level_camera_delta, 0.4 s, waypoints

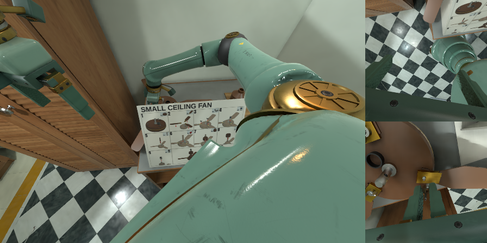R -146 480 439, -15 99 0, -2 0 -100, 12. L -247 186 172, 0 100 0, 96 0 -29, 110. Base. Head -46 54. Camera 1394, 0 81 58, 100 0 0

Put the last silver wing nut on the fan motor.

R505513504500500500488 L500500500 B500500500
